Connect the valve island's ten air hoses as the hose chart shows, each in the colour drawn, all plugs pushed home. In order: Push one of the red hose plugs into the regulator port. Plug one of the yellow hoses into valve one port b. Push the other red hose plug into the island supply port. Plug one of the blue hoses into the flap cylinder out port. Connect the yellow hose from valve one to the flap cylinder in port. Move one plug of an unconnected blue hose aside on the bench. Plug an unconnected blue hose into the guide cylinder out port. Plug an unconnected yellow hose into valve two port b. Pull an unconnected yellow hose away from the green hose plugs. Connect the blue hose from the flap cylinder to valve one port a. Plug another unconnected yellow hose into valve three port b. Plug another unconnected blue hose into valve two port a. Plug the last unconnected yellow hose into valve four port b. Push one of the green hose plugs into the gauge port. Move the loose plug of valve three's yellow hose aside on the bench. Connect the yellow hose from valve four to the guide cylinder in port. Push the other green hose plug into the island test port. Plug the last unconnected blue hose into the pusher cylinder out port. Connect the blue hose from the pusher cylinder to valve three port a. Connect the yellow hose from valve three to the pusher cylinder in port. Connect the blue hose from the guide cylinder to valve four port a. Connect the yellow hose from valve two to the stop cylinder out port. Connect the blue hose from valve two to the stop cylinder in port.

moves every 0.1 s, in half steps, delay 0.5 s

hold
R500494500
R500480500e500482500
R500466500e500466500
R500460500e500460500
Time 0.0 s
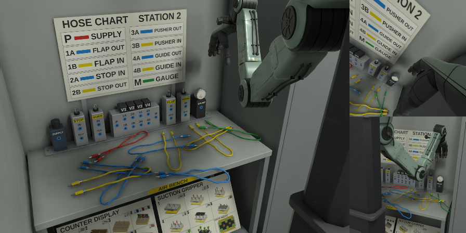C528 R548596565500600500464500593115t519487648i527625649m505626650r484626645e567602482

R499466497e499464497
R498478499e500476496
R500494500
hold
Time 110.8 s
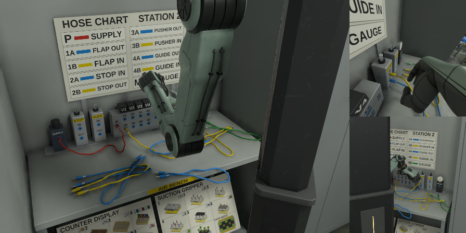C528 R492657548483590539596505529008t522536629i524576631m508552589r487549579e506621435

R450506398491514508500
R454514407489512507500
R461532423485508505500
R470548444481506505500
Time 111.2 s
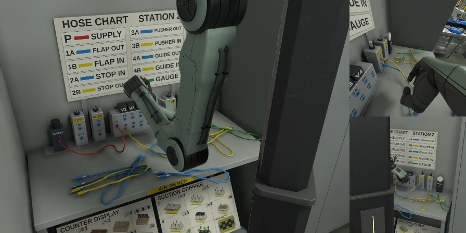C528 R481657525482591537598512518008t522536629i524576631m508552589r487549579e507624424

R479560460479502504500
R485564473480500502500
R491552483483500502500
R494534490490500501500
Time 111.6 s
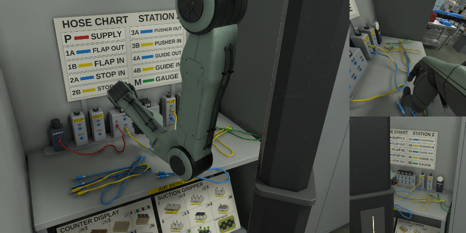C528 R471660504481593533598517508008t522536629i524576631m508552589r487549579e509624418

R497516494495500501500
hold
hold
hold
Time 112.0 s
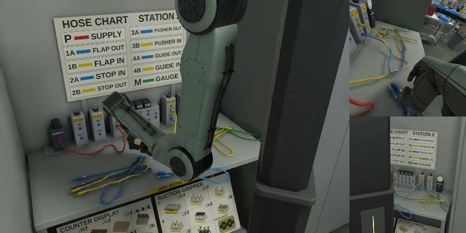C528 R467673497480596520598520504008t522536629i524576631m508552589r487549579e508624419

R500510509503498499500
R500520521504498500500
R500530528506500501500
R499536530509500500500
R500534521
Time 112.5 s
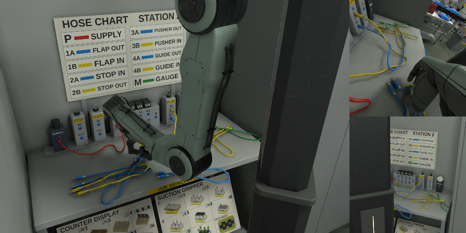C528 R467675496479596518598521504008t522536629i524576631m508552589r487549579e508624419

R501528510504498500500
R501520503
R500514500
hold
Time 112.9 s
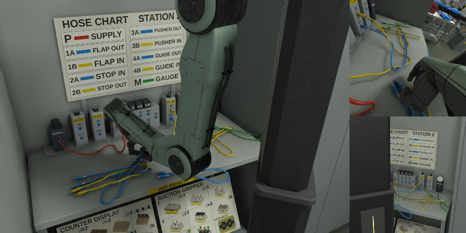C528 R467680501479595521598521505008t522536629i524576631m508552589r487549579e507624420

hold
Rt500501501i500498500
R500504500t500504501i500495500
hold
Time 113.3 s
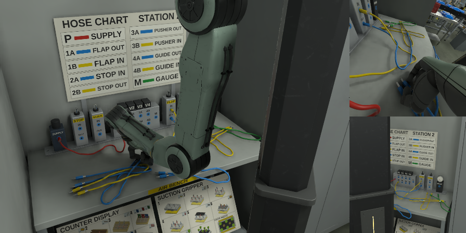C528 R467686504478595524598521507008t522537629i524576631m508552589r487549579e507624420

Ri501495500
Rt500501499i501496498
Rt502511493i503487492m500500497r500500497
Rt503521487i504480486m500500496
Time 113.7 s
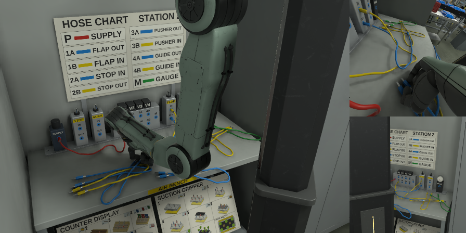C528 R466686504478595524598521507006t522538628i524575631m508552589r487549579e507624420

Rt503523486i504479486m500500496r500500496
Rt503525486i504477486m500500496r500500497
Rm500500496r500500497
Rt504525485i505477485m500500496r500500497
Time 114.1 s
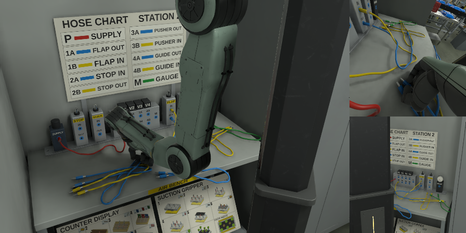C528 R467686504478595524598521507001t523541628i525570630m508552589r487549579e507624420

Rt504525484i505477484m500500496r500501497
hold
Rm500500497r500501497
hold
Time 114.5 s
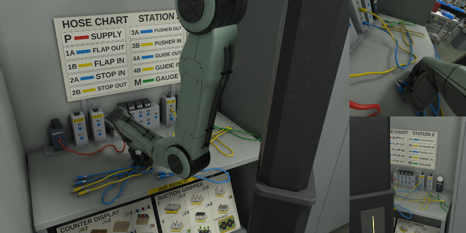C528 R467687504478595524598521507000t522543628i525568630m508552583r487549574e507624420

Rm500501498r500501497
R500492500
R501480498
R501460498
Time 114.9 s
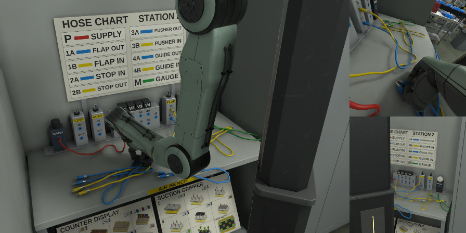C528 R467687504478595524598521507000t522543628i525567630m508552579r487550571e507624421

R504440498504502500500
R513424489513506501500
R525422477523514500500
R540442463533526498500
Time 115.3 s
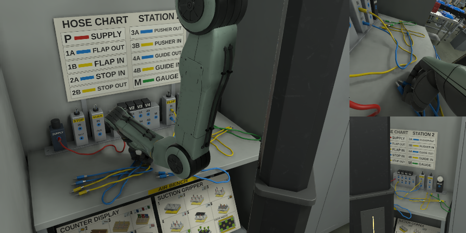C528 R467685504478595524598521507000t522543628i525567630m508553576r487551568e507624420

R549470454539534497500
R548508461529532494500
R541540468515526495500
R531564478498516499500
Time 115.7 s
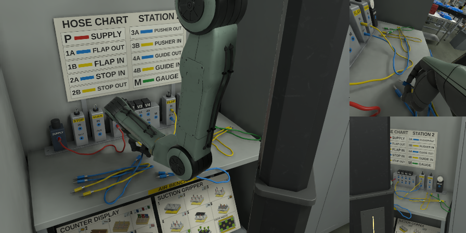C528 R469671502479593531598521505000t522543628i525567630m508553576r487551568e511625416

R525574484487506502500
R518566489487502502500
R511552493493500500500
R505534496496498500500
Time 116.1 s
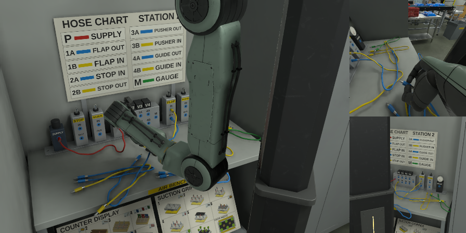C528 R479667494492583555597518487000t522543628i525568630m508553576r487551568e519625408

R501520498t504520488i504482488m500501499r500501500
Rt501507497i501493497m500501500
Rt500499500i500500501m500499500r500500501
Ri500501500m500499501
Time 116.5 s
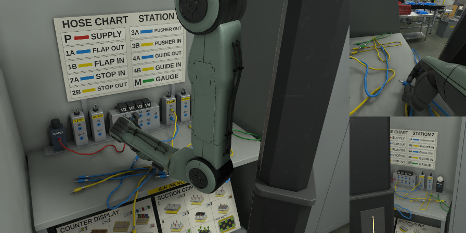C528 R484682491494586550597518481000t522543628i525568630m508553576r487551568e520625407

Rt500499500
Rt500499500i500501499
Rt500497500i500503500
Rt500493500i499508500m500500504r501500503
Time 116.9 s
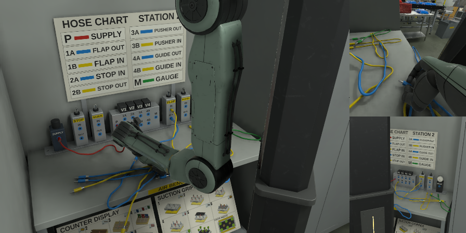C528 R485685491494588548597517481000t522543628i524568631m508554576r486551567e520625407

Rt500491500i499510500m500500507r500499508
Rt500494500m500499508r500499509
R501510498m500500507r500499509
Rm500500505r500503512
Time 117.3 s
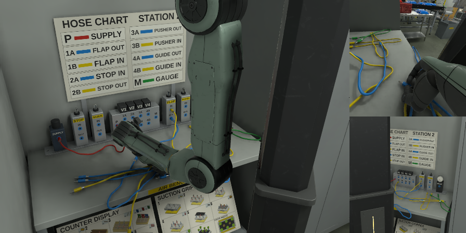C528 R485685491494588547597517481001t522541628i524569631m508553577r486550567e520625407

R505510499m500500504r500503512
R506502497r500504512
R505492496
R500472488r499503506
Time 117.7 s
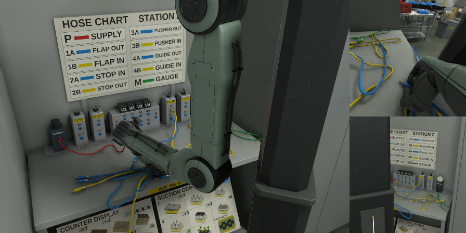C528 R484685491494588547597517481014t522533628i523579631m508552585r487547572e519625408

R497454477r499502504
R494458474r500499495
R495470476
R496484486r500498493
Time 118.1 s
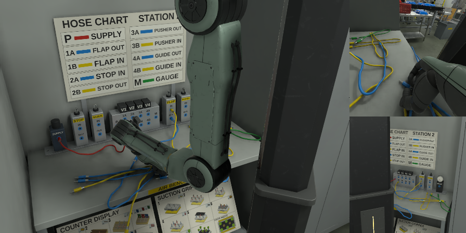C528 R484684490495588547597516480014t522533628i523580631m508552589r487548584e520625407

hold
hold
hold
hold
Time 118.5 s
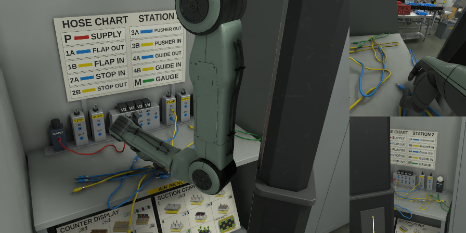C528 R484676486494587549597517481014t522532628i523580631m508552590r486550585e523624405

hold
hold
hold
hold
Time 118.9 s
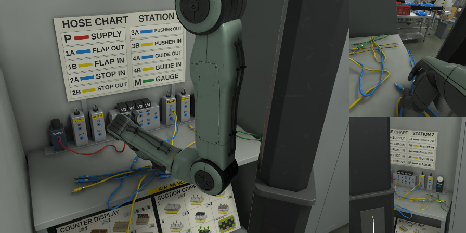C528 R483674485494587549597517481014t522532628i523580631m508552590r486548580e523624405

hold
hold
hold
R491486504505500499500t500502500i500497500
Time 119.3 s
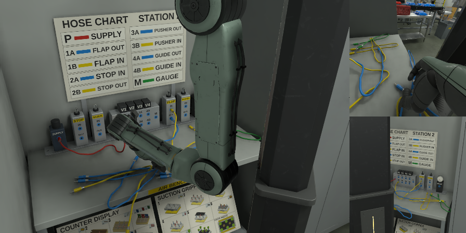C528 R483674485494587549597517481014t522532628i523580631m508552590r486548580e523624405

R481472510511498497500t500505500i500495500
R459460520512494495500
R441458531510490494500
R431478536502486497500
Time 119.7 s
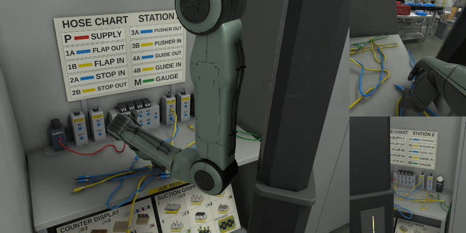C528 R483674485494587549597517481014t522532628i523580631m508552590r486548580e523624405

R429506540492484498500t500501500i500499500
R441530535484488500500
R456544528481492501500t500497500
R471540518483496502500t501501499i501496498m500500499r500500498
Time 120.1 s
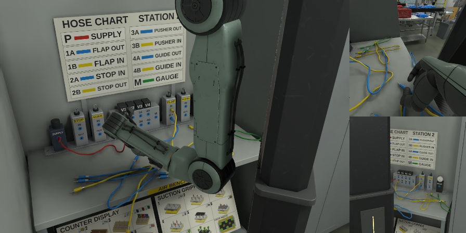C528 R477667488494583555598516486008t522537628i524575631m508552590r486548580e518625410

R482528511487498502500t500500501i500500499m499500500r500500499
R493514505t500501500i500499500
Rt500501500i500502501m500500501
Rt500501500i500501501
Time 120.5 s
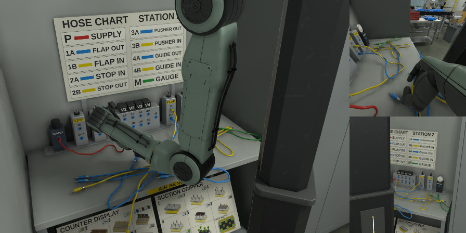C528 R463670496491587548599514494006t522538628i524574631m508552590r486548580e506624418

hold
R500502500
R500510507
R502520517497500501500
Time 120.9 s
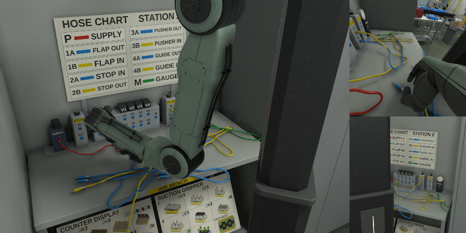C528 R459676498490591541599514494006t522538629i524573630m507552589r486548579e503624420

R503530527496500500500
R502534529496500500500
R500532521
R500526509497500501500
